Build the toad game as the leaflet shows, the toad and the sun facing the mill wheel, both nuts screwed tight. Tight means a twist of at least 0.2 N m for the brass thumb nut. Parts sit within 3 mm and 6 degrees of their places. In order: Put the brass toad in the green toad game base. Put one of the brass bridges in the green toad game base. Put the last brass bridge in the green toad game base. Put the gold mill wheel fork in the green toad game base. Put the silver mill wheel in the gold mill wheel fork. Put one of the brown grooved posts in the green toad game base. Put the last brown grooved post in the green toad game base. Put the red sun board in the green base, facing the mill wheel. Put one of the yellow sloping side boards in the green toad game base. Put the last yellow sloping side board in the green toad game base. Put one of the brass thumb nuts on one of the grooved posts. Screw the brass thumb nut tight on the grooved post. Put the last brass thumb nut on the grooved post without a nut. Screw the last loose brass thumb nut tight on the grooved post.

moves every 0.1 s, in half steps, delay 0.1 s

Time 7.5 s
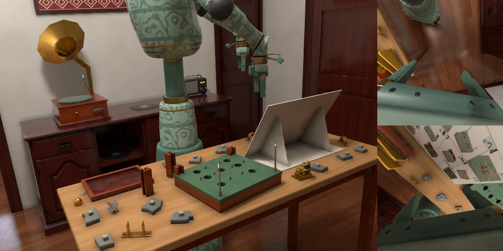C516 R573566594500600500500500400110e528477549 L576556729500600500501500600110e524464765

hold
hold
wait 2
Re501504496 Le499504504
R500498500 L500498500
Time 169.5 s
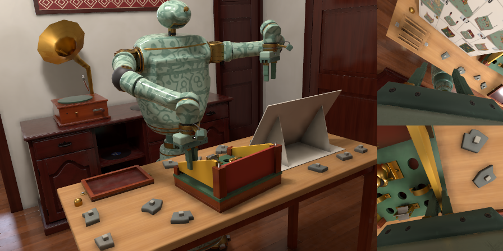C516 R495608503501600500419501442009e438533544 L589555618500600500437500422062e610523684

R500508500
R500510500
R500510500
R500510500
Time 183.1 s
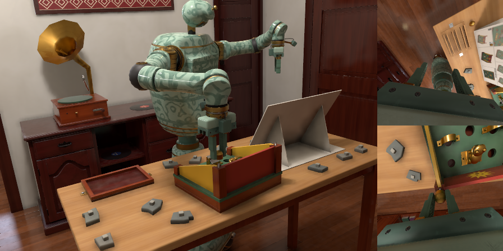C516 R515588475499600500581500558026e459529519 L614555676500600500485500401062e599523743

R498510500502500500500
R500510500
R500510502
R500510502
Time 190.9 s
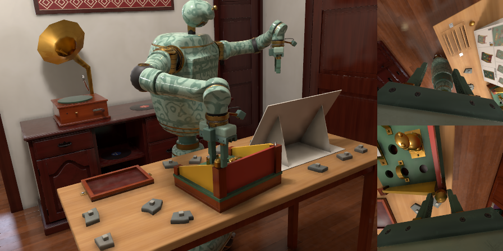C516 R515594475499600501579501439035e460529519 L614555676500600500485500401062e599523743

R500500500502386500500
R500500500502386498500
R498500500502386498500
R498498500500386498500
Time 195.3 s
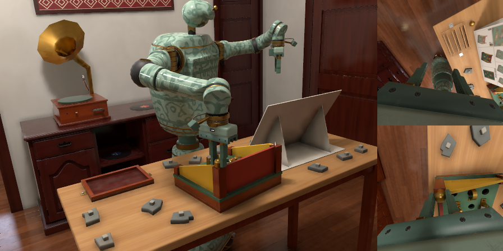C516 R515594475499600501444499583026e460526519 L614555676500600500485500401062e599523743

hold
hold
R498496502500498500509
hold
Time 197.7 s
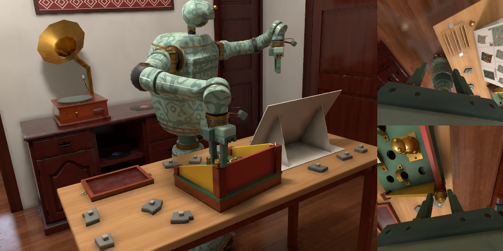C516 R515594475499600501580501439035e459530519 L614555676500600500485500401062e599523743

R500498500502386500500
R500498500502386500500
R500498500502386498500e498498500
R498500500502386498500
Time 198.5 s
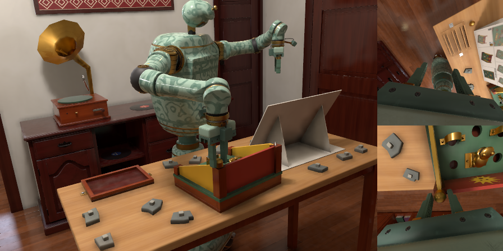C516 R515593476499600501561500579035e459532520 L614555676500600500485500401062e599523743

R500502500500468500500
R498502500500494500500
hold
hold
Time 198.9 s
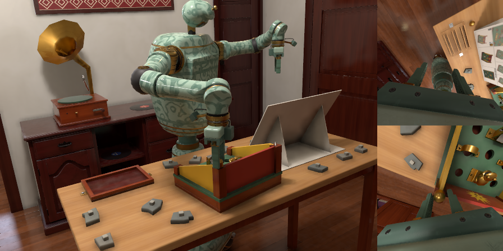C516 R515594475499600501540499591035e460532520 L614555676500600500485500401062e599523743

R500500500500500500488
hold
hold
hold
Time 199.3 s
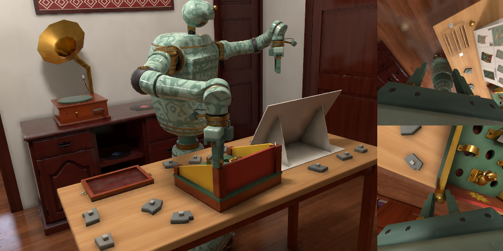C516 R515594475499600501540500591026e460532520 L614555676500600500485500401062e599523743

R500500502500504500500
R500500502500538500500
R500500502498582500500
R500500502498608500500e498492500
R500500502498614500500
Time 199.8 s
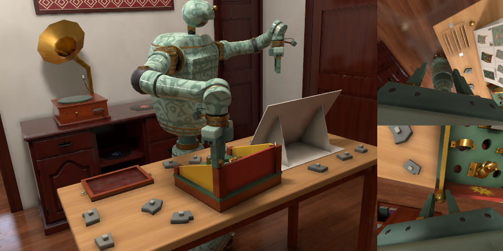C516 R515594475499600501572500569027e460531519 L614555676500600500485500401062e599523743

R500500502498614500500
R500500502498616500500
R500498502498614500500
R500498502500614502500
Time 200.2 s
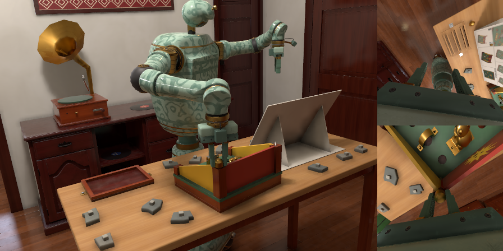C516 R515594475500600500599500483027e459531519 L614555676500600500485500401062e599523743

R498498502500614502500e502490500
R498498500498614500500
R498498500498614502500
R498498502498614502500
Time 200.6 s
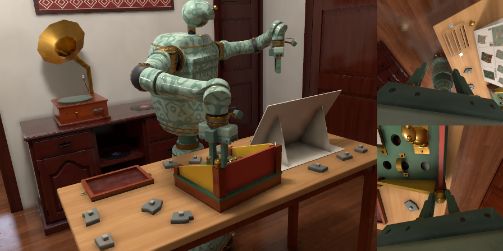C516 R516594475500600501562501422027e460529519 L614555676500600500485500401062e599523743

R498498502498614500500
R498498502500614500500
R498498502500616500500
R497498503500614500500
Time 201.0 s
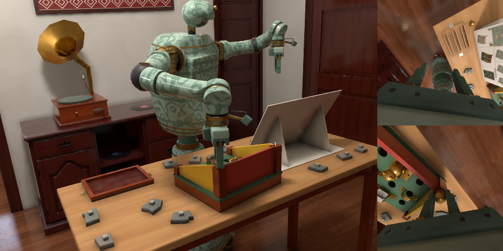C516 R516594475500600501484501401027e460529519 L614555676500600500485500401062e599523743

R497498503498612500500e502490498
R497498503498614502500
R499498504500616502500
R499498504500614500500
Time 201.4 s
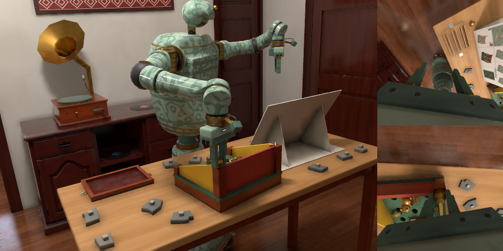C516 R515594475499600501411500454026e460528519 L614555676500600500485500401062e599523743

R500498502498614500500
R498498502498616500500
R498498500498616500500
R498498500498614500500
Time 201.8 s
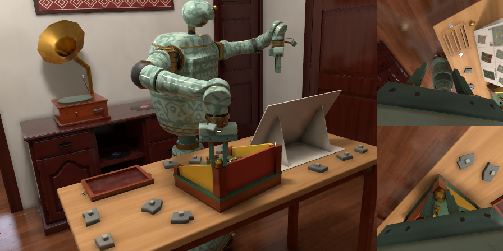C516 R515594475500600501403499525026e460527519 L614555676500600500485500401062e599523743

R498498500498614500500e505490497
R498498500498610500500
R498496500500578500500
R498496500500534500500
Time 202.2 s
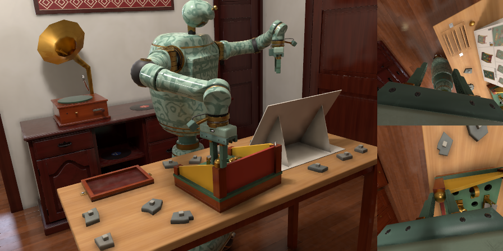C516 R516594475500600501450499587026e460526519 L614555676500600500485500401062e599523743

hold
hold
R498498502500500502509
hold
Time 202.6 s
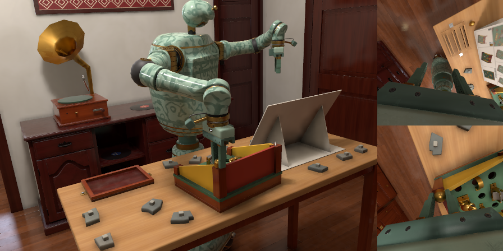C516 R516594475500600501457499590026e460526519 L614555676500600500485500401062e599523743

hold
R498498500
R500498500500496500500
R500498500500462500500
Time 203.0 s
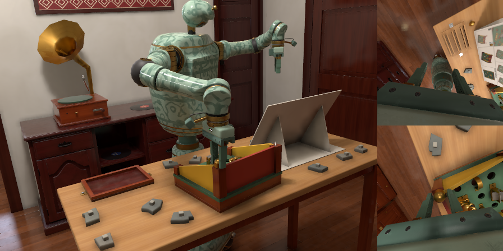C516 R515594475499600501456499590035e460526519 L614555676500600500485500401062e599523743

R500500500502418500500
R498500500502392500500
R498500500502386498500
R498498500502386498500
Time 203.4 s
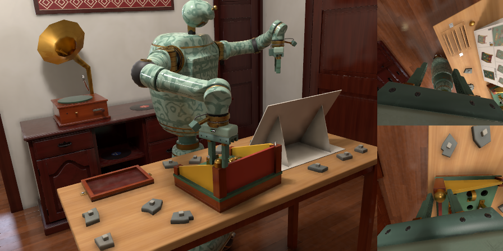C516 R515594475499600501414499550035e460527519 L614555676500600500485500401062e599523743

R498500500502386500500
R500500502500386500500e500496500
R500500502500386500500
R500498500502386500500
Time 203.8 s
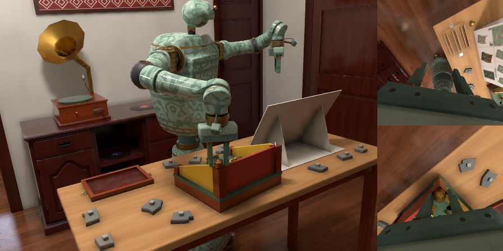C516 R515594476500600501405500470035e460527519 L614555676500600500485500401062e599523743

R500498500502386500500
R500500500502386500500
R498500500502386500500
R498500500502386500500
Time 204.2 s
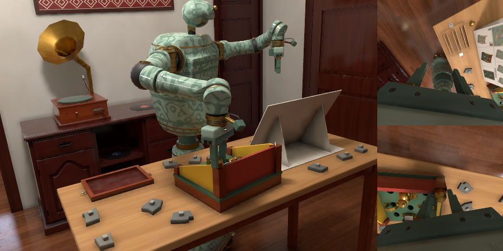C516 R515594475499600501458501409035e460528519 L614555676500600500485500401062e599523743

R500498500500384500500
R500498500500386498500
R500500502502386500500
R498500500502386500500e500498500
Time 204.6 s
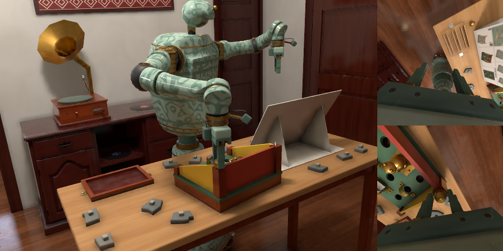C516 R515594475500600501539501408035e460530519 L614555676500600500485500401062e599523743

R500500500502384500500
R498498500502386498500
R498500502502386498500
R498500500500386500500
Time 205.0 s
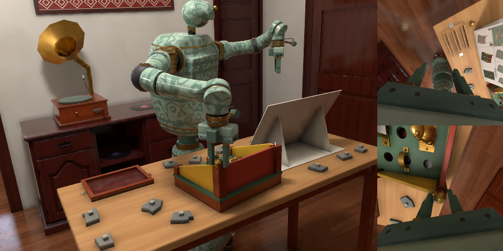C516 R515594476500600501594501467035e459530519 L614555676500600500485500401062e599523743

R500498500500386500500
R502498500502386498500
R500500500502386498500
R498500500500386500500
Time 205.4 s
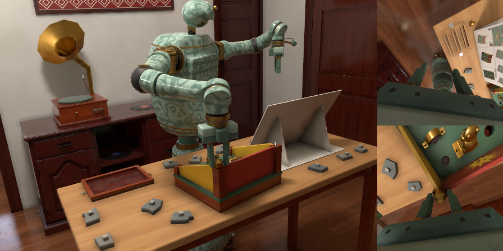C516 R515594475500600501583500556035e460532519 L614555676500600500485500401062e599523743

R498500500500388500500e500498500
R500498500502422500500
hold
R498500502500494500500
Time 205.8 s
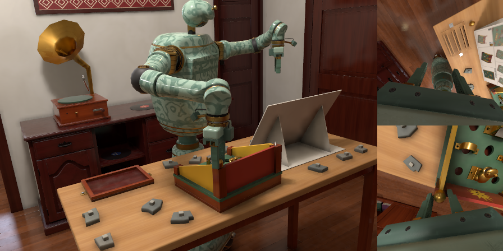C516 R515594475499600501541499591035e460532519 L614555676500600500485500401062e599523743

R498500500500500500488
hold
hold
R500498502
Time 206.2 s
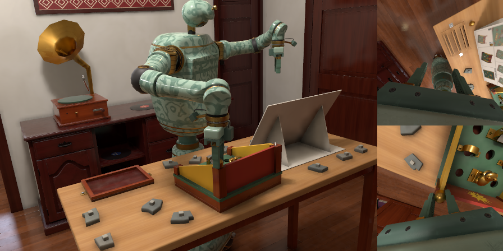C516 R515594475499600501541499591026e460532519 L614555676500600500485500401062e599523743

R500498502500504498500
R500498502500538500500
R500498502498582500500
R500498502498606500500
R500498502498612500500
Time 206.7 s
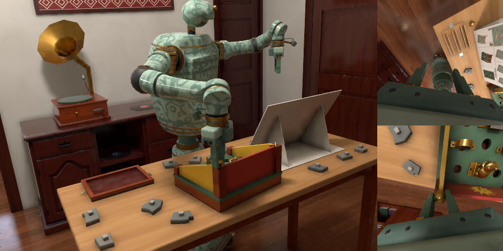C516 R515594475499600501572500569026e459531519 L614555676500600500485500401062e599523743

R500498502498616500500
R500498500498614502500
R500498500498616502500
R500498500498616502500e502490500
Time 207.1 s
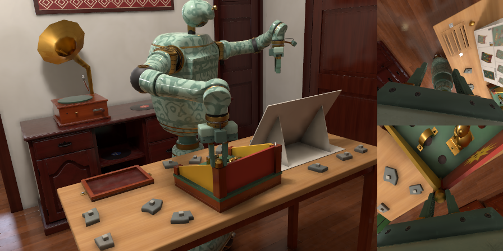C516 R515594475500600501600501494026e460531519 L614555676500600500485500401062e599523743

R498498500498614500500
R498498500498612500500
R498498500498614500500
R498498500498616502500
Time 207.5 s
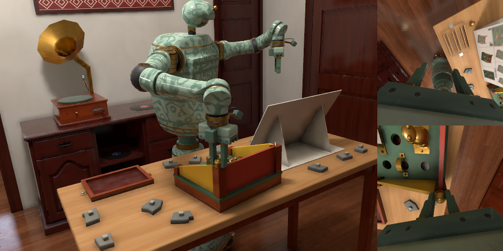C516 R516594475500600501563501422026e460530519 L614555676500600500485500401062e599523743

R498498502500616502500
R498498502500616500500
R498496502498614500500
R497496503498614500500e502488498
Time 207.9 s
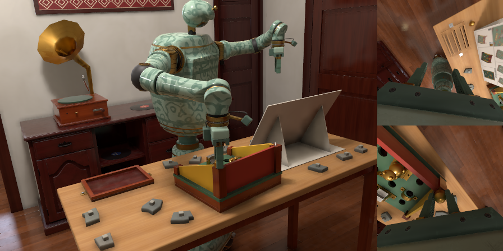C516 R516594475500600501484501401026e460529519 L614555676500600500485500401062e599523743

R497496503498614500500
R497496503500614500500
R499496504500616500500
R499496504500614502500
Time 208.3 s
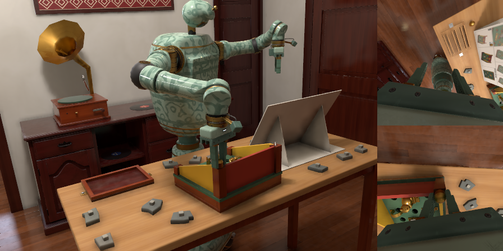C516 R515594475500600501417500445026e460528519 L614555676500600500485500401062e599523743

R499496504498614502500
R499496504498614500500
R499496504498614500500
R499496504500614500500
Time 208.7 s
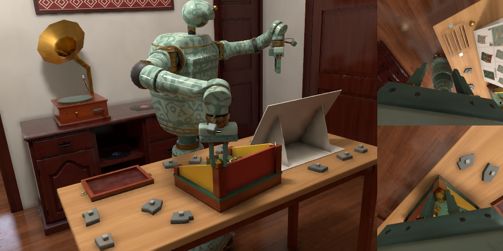C516 R515594475499600500403499525026e460527519 L614555676500600500485500401062e599523743

R499496504500614500500e502490500
R501496504500612500500
R501496504500578500500
R500496502500532500500
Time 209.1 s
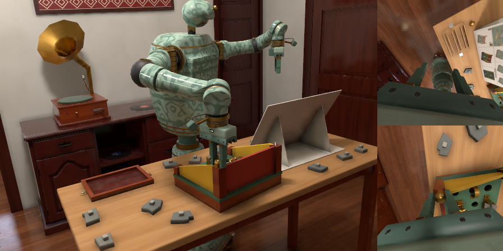C516 R515594475499600501450499587026e460526519 L614555676500600500485500401062e599523743

R500496502500506500500
hold
R500496502500500500515
R500496502500500500509
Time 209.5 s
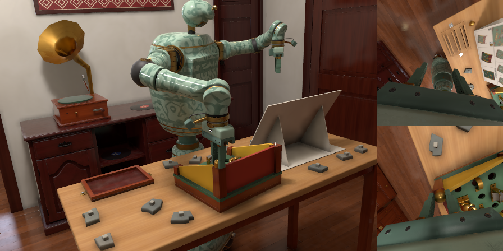C516 R515594475500600501456499590040e460526519 L614555676500600500485500401062e599523743

R498498502500496500500
R498500502500462500500
R498500500500420500500
R500500500502392500500
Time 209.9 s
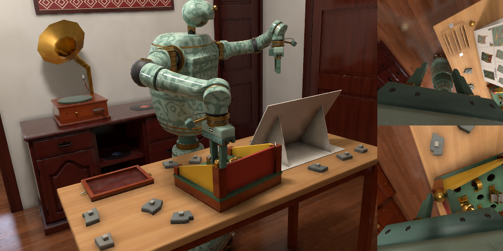C516 R515594476499600501441499580035e460526519 L614555676500600500485500401062e599523743

R500498500502386500500
R500500500502386500500
R498500500502386500500e500498500
R498500500502386500500
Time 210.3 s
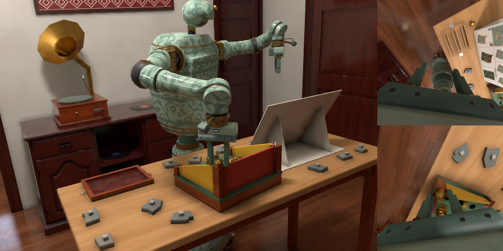C516 R515594475499600501401499512035e460527519 L614555676500600500485500401062e599523743

R500498500502386500500
R500498500502384500500
R500500502502384500500
R498500500500384498500
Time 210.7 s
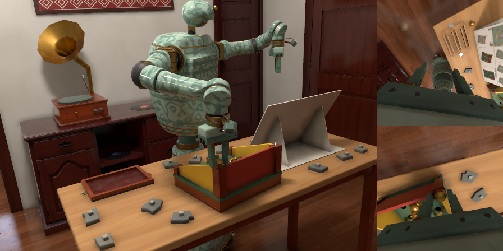C516 R515594475499600501425500434035e460528519 L614555676500600500485500401062e599523743

R498500500500386498500
R498498500502386500500
R500498502502384500500
R500500502502386500500e502498500
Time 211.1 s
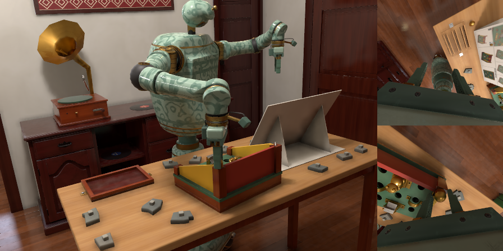C516 R515594476500600501509501400035e460529519 L614555676500600500485500401062e599523743

R500500500500386500500
R500498500500386500500
R500500500502386500500
R500498500502386500500
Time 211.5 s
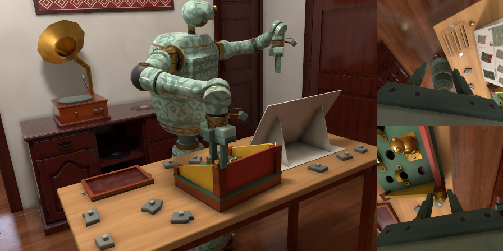C516 R515594476499600501573501431035e460530519 L614555676500600500485500401062e599523743

R498500500502384498500
R498498500502386498500
R498498500502386498500
R500500500500384500500e500498500
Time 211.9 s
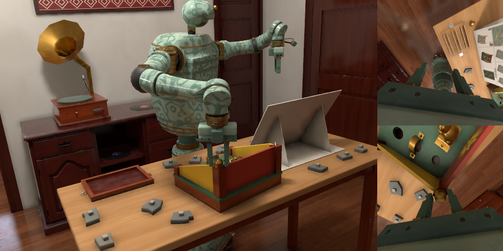C516 R515594475500600501600500508035e460531519 L614555676500600500485500401062e599523743

R500500500500386500500
R500498502502386500500
R498500502502390500500
R498500500502422498500
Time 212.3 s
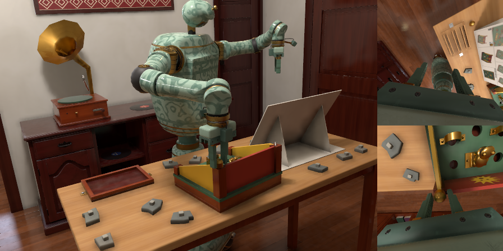C516 R515594476499600501561500579035e460532519 L614555676500600500485500401062e599523743

hold
R500498500500494500500
R500498500500500500488
hold
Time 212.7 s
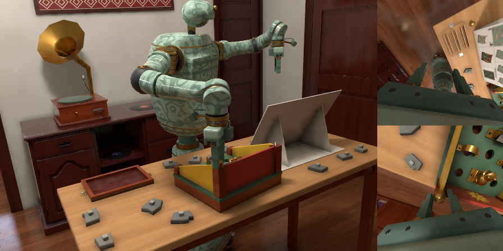C516 R515594476499600501540499591035e460532520 L614555676500600500485500401062e599523743

hold
hold
R500498502500504500500
R500498502498538500500
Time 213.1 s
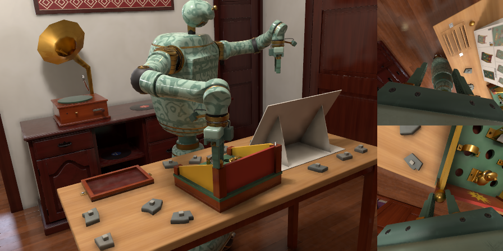C516 R515594475500600501542499591026e459532520 L614555676500600500485500401062e599523743

R500498502498580500500
R500498502498608500500
R500498502498616500500
R500498502498616500500
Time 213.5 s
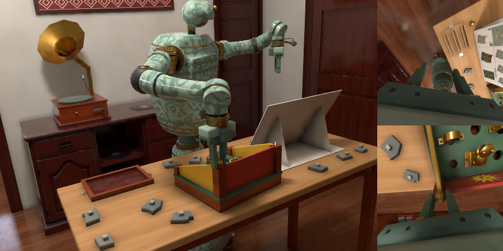C516 R515594475500600501594500534027e459531520 L614555676500600500485500401062e599523743

R500498500498614502500e504490499
R500498500500614502500
R500498500498614500500
R498498500498614500500
